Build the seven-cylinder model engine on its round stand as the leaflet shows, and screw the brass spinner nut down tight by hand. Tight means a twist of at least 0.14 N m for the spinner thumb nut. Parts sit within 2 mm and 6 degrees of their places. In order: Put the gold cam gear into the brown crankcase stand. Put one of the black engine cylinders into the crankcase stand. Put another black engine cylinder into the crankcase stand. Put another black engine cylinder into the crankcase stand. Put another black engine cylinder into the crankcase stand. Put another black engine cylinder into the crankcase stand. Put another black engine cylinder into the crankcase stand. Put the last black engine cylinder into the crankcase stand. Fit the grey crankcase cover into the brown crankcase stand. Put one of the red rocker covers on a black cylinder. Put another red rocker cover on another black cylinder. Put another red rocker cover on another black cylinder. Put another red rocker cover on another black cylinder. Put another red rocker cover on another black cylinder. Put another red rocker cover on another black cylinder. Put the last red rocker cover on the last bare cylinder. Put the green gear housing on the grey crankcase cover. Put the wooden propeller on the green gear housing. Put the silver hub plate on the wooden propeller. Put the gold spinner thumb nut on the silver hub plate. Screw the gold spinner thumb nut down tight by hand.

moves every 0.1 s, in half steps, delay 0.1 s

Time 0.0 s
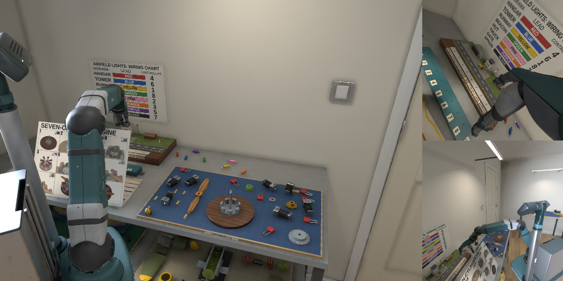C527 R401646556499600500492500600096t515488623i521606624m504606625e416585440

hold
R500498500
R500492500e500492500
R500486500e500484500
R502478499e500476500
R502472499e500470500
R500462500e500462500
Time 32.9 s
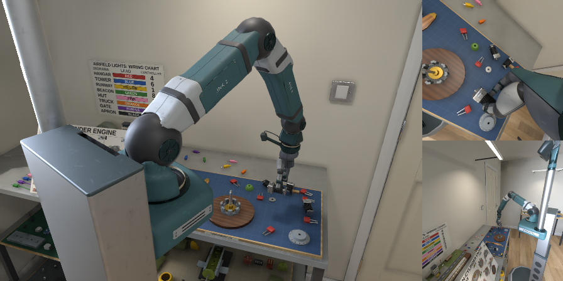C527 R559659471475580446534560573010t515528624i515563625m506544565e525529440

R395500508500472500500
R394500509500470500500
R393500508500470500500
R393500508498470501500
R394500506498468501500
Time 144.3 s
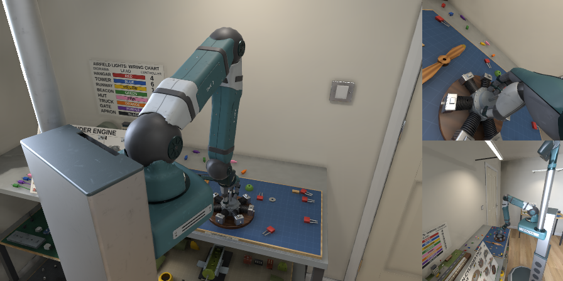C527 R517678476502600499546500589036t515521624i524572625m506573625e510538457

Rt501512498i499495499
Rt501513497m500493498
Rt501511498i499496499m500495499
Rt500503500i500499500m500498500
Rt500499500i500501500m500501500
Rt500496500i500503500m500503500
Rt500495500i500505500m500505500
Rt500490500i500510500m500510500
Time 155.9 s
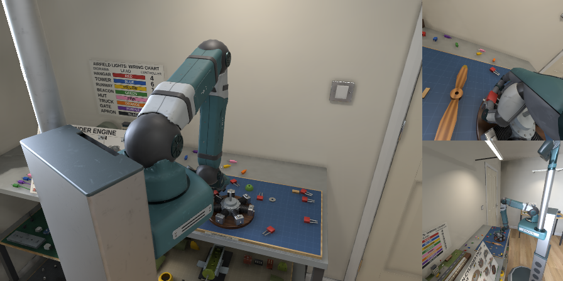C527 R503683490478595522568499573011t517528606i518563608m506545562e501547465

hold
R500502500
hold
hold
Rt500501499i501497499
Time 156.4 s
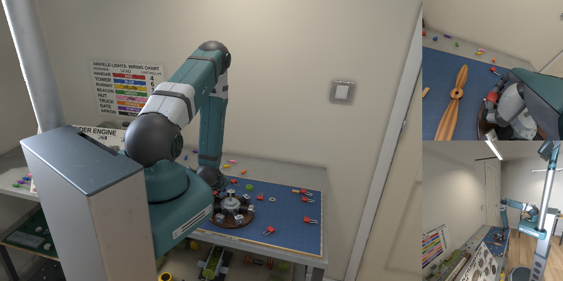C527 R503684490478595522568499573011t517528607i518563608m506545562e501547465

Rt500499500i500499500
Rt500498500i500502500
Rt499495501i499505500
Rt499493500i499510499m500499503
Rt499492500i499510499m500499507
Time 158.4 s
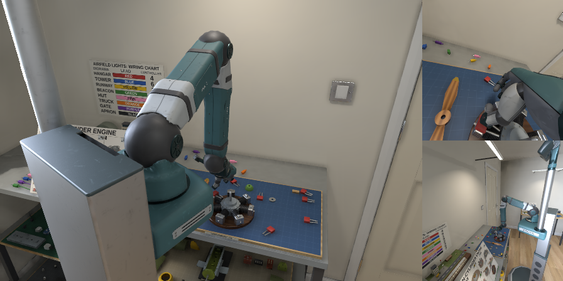C527 R510677498479595523571499571021t516522606i517571607m506544574e503541462

R567518579501508502500
R552530558
R533538537502502499500
R521536519502502499500
R511530507
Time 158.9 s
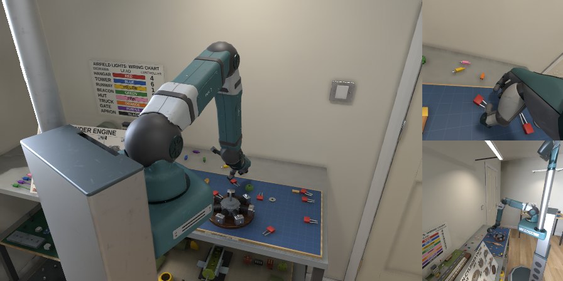C527 R526682519479595525575499566021t516522606i517571607m506544574e507549463

R503520500
hold
hold
hold
R497502503500498500500
R494508508
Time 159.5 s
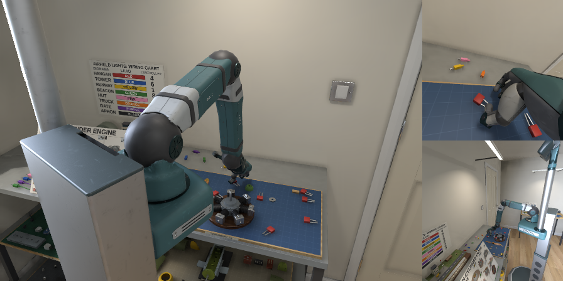C527 R527686520480594526575498566021t516522606i517571607m506544574e508554464

R484516515499494498500
R480522519499492498500
R480526516499494498500
R487528513500496500500
R494524505
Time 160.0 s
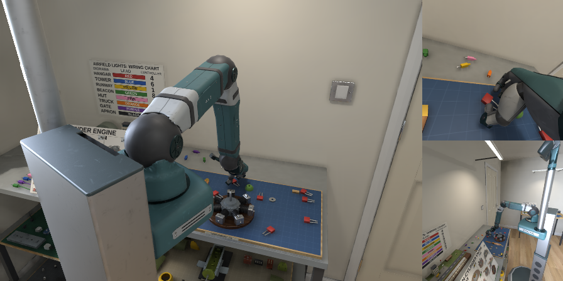C527 R524691523479595524572498569021t516522606i517571607m506544574e506558465

R497516503
R500508500
hold
hold
Rt501509500i501489500
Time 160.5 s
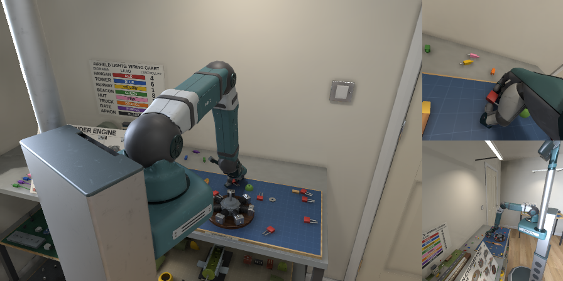C527 R523694524479595524572498570021t516522606i517571607m506544574e506562466

hold
Rt501510500i501489500
Rt500505501i500499500
Rt500498499i501499498
Rt500500498i501496497m500500497
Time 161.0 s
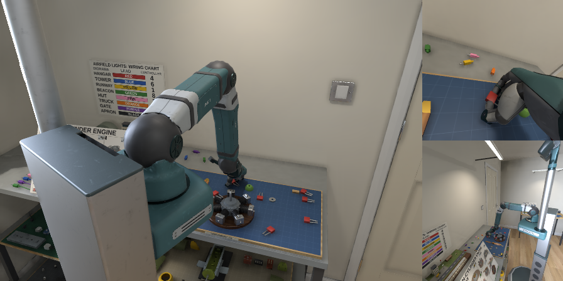C527 R523694524479595524572498570011t517527607i518563609m506544574e506561466

Rt500502498i501494497
R500502500m500500497
Rt500505499i501494498m500500497
Ri501493498m500500497
Rm500500497
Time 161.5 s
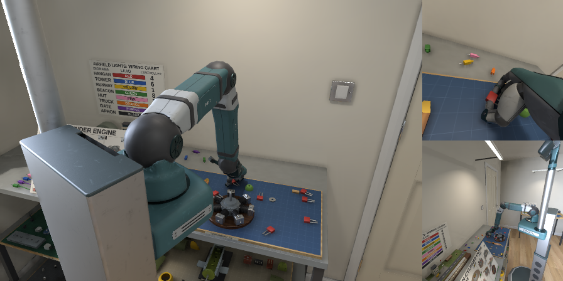C527 R523694524479595524572498570011t518527606i518563607m506544570e506562466

Rt500504498i501492497m500500497
hold
Rm500500497
R501498502
R501492502
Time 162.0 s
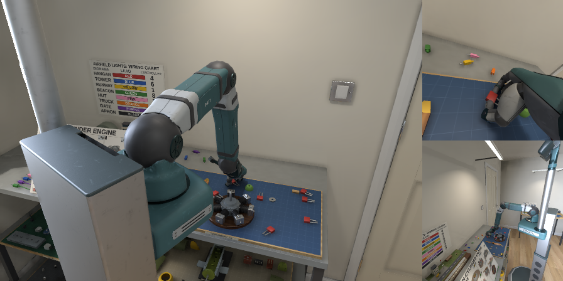C527 R523694524479595524572498570010t518528607i518563608m506544565e506561466

R500474500t499502498i501493497m500501498
R500452497t499500499i501495498
R500430500t499499499m500501500
R500412500
R499404498499498498500t500501499m500500502
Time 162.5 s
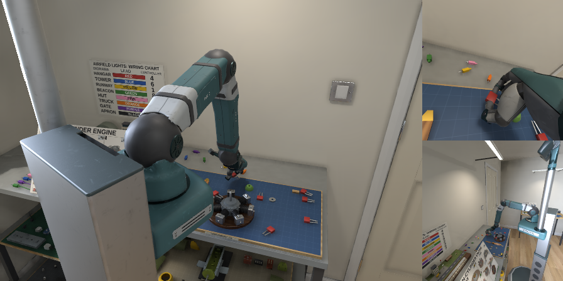C527 R523683524479595524572498570012t517527607i518562608m506545563e505553465

R499406496495494497500t500503498
R500422487485486494500i501495498m500500499
R499440477476476489500t500504498
R499462464465464485500i501493497
R500482456456450481500t500504498
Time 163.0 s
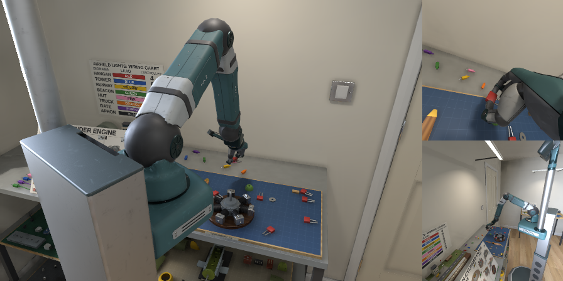C527 R523663520483598510563502578011t517528607i518562608m506545564e503533458

R501494450450442484500i501492496
R503498446450436486500
R501500445451432491500
R501502445454430494500
R501500445456430500500
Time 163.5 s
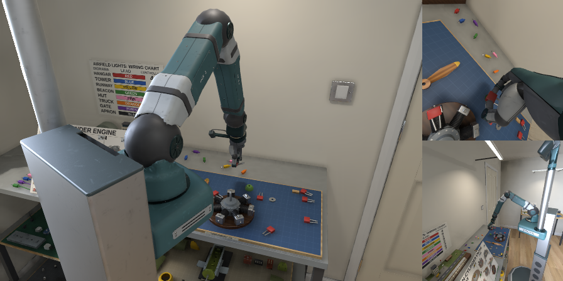C527 R524662505503594466517533593011t518528607i518563608m506545563e502527455

R501500445457430504500
R501502445459428510500
R500502443462428513500
R500502443464428519500
R501502445467428522500
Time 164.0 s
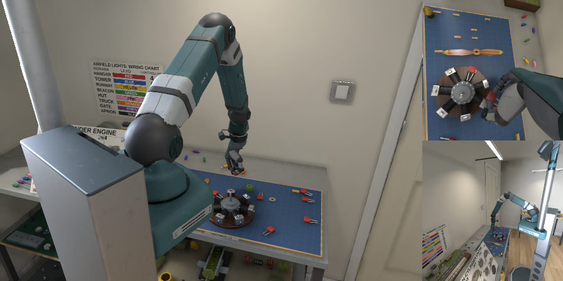C527 R525661491526580446466560572011t518528607i518563608m506545563e503529455

R502502442469430528500
R500502443470432533500
R500502443474434537500
R500502443476436540500
R500502443478440546500
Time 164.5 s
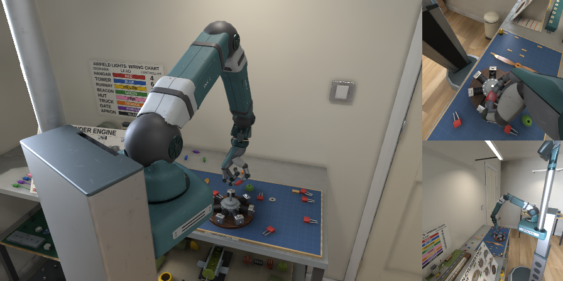C527 R525661476541574447421557520011t518528607i518563608m506545563e506534457

R499502442479442551500
R500504446483448552500
R499508449488454551500
R499522457491464546500
R497540468494474536500
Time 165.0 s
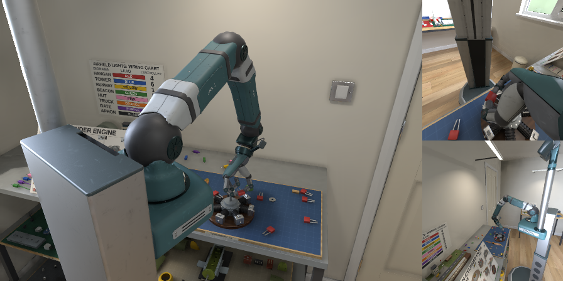C527 R525662462531583454406518470011t518528607i518563608m506545563e512541457

R498556481496484524500t498503498i501493497m500500499
R498564491t498500498i501495497
R499556496500498503500i501496498m500500501
R499542498m500500502
R500524500500500500500m500500503
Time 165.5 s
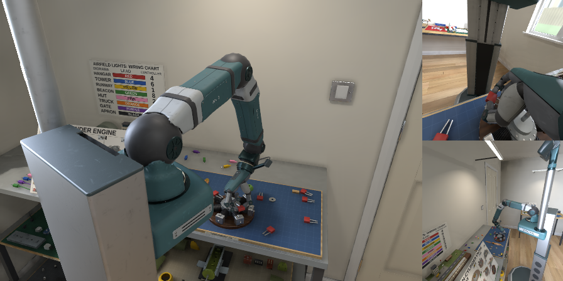C527 R525676457520587455410499457011t516527606i518562608m506545563e516555460

hold
hold
hold
R497506500499502498500
R496512501496504495500m500499501
R494514502496504493500t501500500
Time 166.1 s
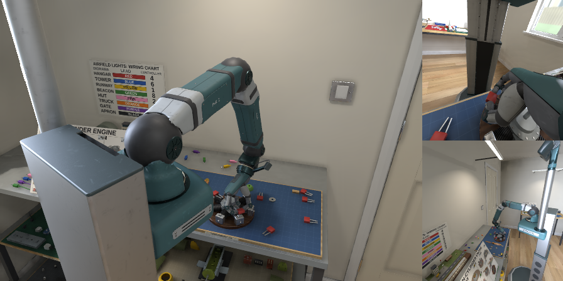C527 R525679457520586454409499458011t516527606i518562608m506545566e516558460

R494512502498504494500
R497512500m500500501
R500510500499502498500
R500510500
R500508500i500498499
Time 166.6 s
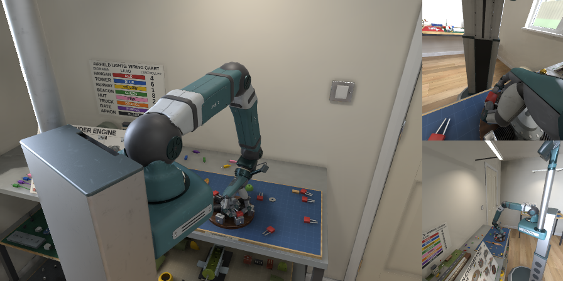C527 R524682458522585452408501460011t517526606i518562608m506544567e515561461

R502508499
R502506499
R502506499
R502504499
R502504499t499502499i500497499
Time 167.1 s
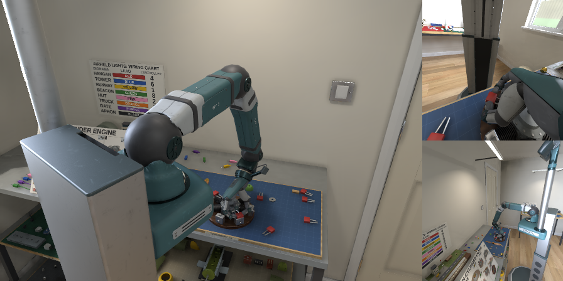C527 R524684458522584451408501461012t517526606i518562607m506544567e516563461

hold
Rt500502499i501496499m500500499
Rt500503499i501495499m500501497
Rt500502499i501496499m500500498
Rt500501500i500499500m500500501
Rt499498500i499501500
R499504498t499496501i499503500
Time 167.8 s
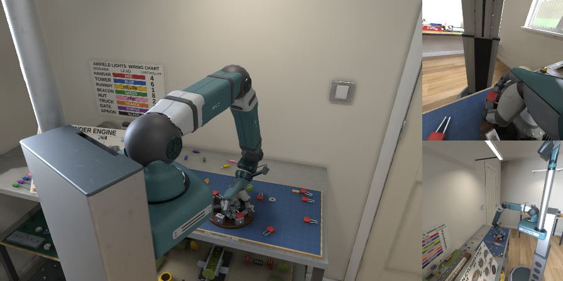C527 R524684458522585451408501461011t518527606i518563607m506544566e516563461

Rt499494501i499505500
Rt499493502i499510501m500499503
Rt499492501i499510501m500499505
Rt498494500i499505500m500500506
Rt498495500m500500504
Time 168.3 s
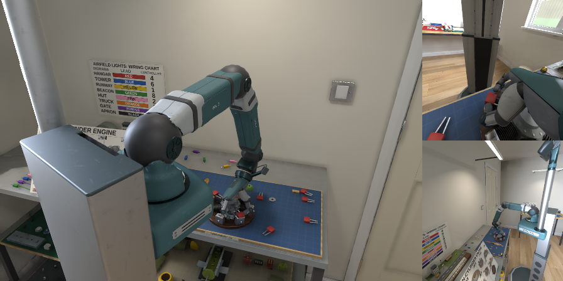C527 R524684458522585451408502461023t518520606i517573608m506543571e516563461

Rt499502500i500499500
Rt500504500i500499500m500500501
Rt501505500m500500501
R500498500
R500490500
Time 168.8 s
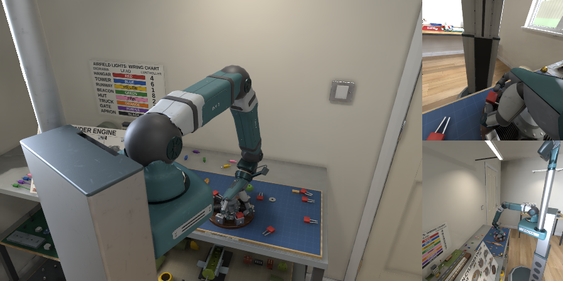C527 R524684457522584451408501461022t516521607i517572607m506543574e516563461

R500482500
R500472500
R500466500
R500466500
R502472499
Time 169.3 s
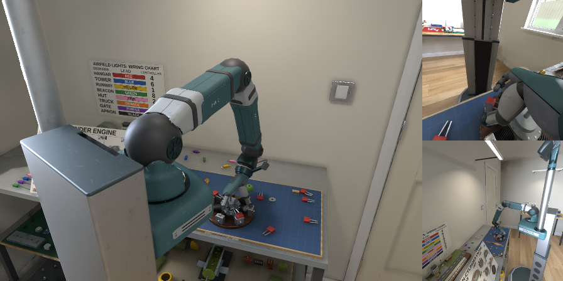C527 R524679457522585451408502461020t517522607i517572607m506543574e515558461

R502484499
hold
hold
hold
R514502499504500505500
R533506496509498511500
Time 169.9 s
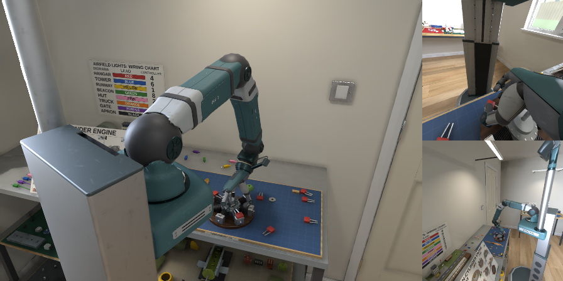C527 R524675457522585451408501461020t517522607i517572607m506543574e515555460

R565514491516494520500
R591522488524492527500
R601532487528490528500
R591536488526488525500
R560534495520490518500
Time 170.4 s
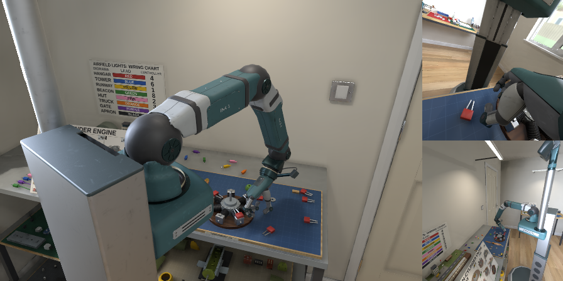C527 R543681455506595469411491454020t517522607i517572607m506543574e528561452

R531524500511494507500
R508514504
R500504503502498499500
R498500501
R500500500500500500500
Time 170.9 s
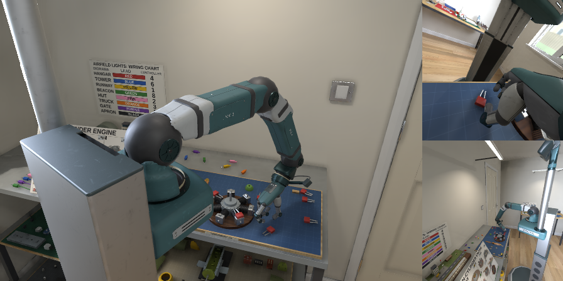C527 R549685455502597476414489450020t517522607i517572607m506543574e533568448

R500500500
hold
hold
R502504496
R505508493500502500500
R508516488500504500500
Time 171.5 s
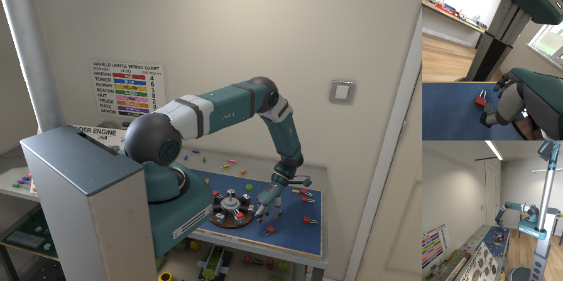C527 R549686455502597476414489451020t517522607i517572607m506543574e533568448

R509522485500504500500
R507528486500504500500
R504528492
R502524496
R502514499
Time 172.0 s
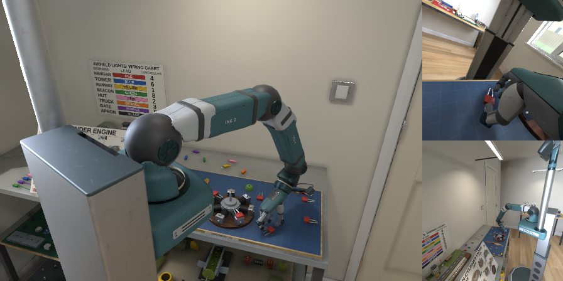C527 R551691452500597475412489453020t517522607i517572607m506543574e535573446

R500506500
R500502500
hold
hold
hold
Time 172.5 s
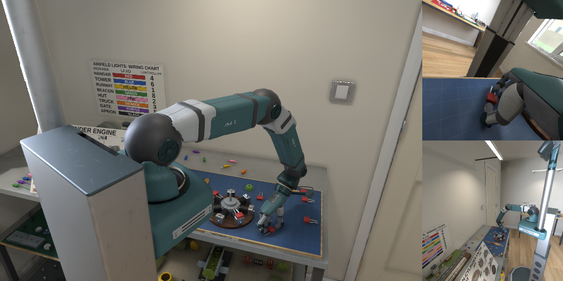C527 R551693452500597476412489454020t517522606i517572607m506543574e535575445

Rt500502500i501494500
Rt501508500i502488500
Rt501510500i502488500
Rt500509500i500495500
Rt500505500i500498500
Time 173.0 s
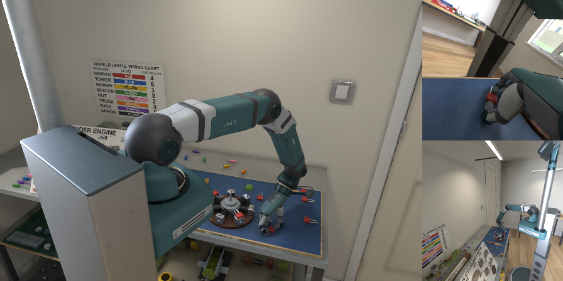C527 R551693452501597476412489454009t517528607i518562608m506543574e535575445

Rt499496499i500498499
Rt500497498i501494497m500500497
Rt500500497i501493496
R500500500i501495498m500500497
Rt501506498i501495499m500500497
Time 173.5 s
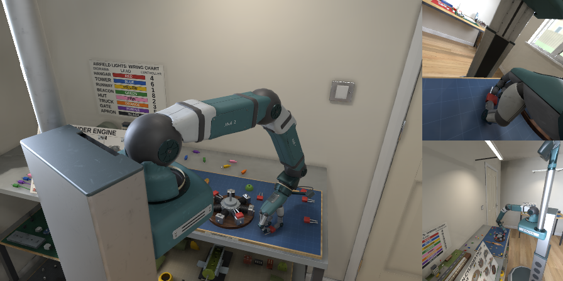C527 R551693452501597476412489454009t517527606i518559606m506543572e535575445

Rm500500497
Rt500505498i501493498m500500497
Ri501492497m500500497
hold
R500500500i501492496m500500497
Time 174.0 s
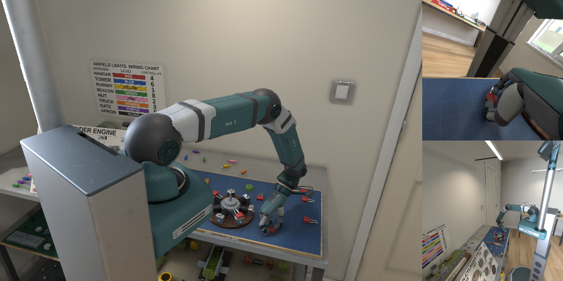C527 R551693452501597476412489453007t518530607i518561608m506543568e535575446

R500494500
R500482500
R500462500m500501498
R499442498
R500420500
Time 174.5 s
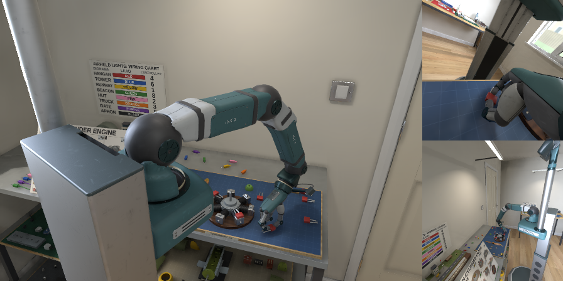C527 R551690452501597476412489453007t518530607i518561608m506544564e535571446

R500410500500502497500
R494414499498508488500
R486430501496514480500
R477452503493524467500
R471474506493534457500
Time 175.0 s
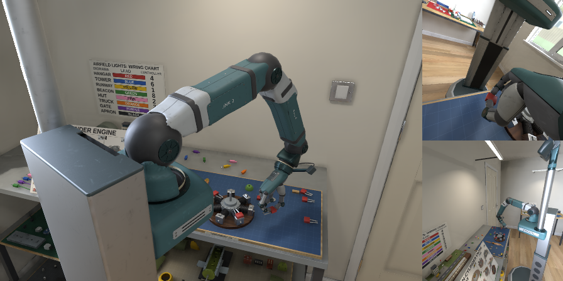C527 R550669452507597475409496458008t518530607i518561608m506544563e532549445

R465490505498544450500
R464496506501550448500
R463498505505554449500
R464500504510558453500
R466500502513560456500
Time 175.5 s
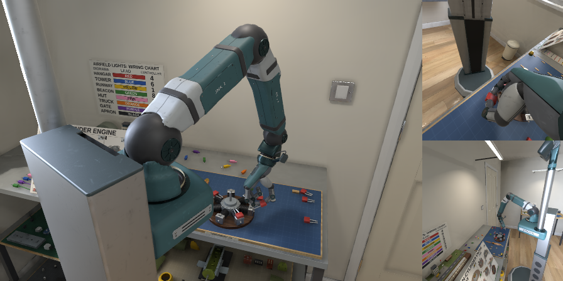C527 R542666454535587465407536495008t518530607i518561608m506544563e523533446

R467498504517562460500
R467498504522564464500
R466500502526564468500
R466500502528566472500
R464500504531566477500
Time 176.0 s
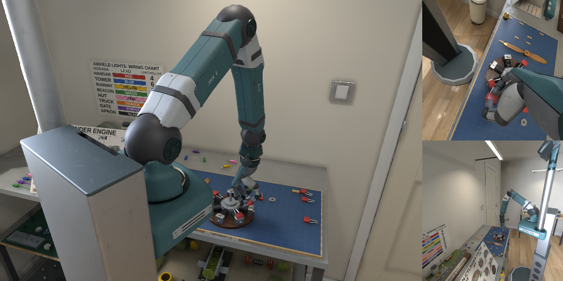C527 R533665455542579456436560548007t518530607i518561608m506544563e515523444

R464498506534566482500
R461500506538566487500
R461500506542566491500
R461500506545566495500
R459500507548564499500
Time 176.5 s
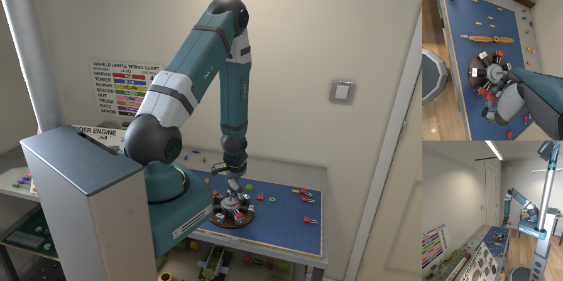C527 R523666456528587460487545588007t518530607i518560608m506544563e510519444

R458500506549562504500t498503497m500501499
R458502506552558509500
R463504505551554512500
R468516505548546515500
R473530504541536513500
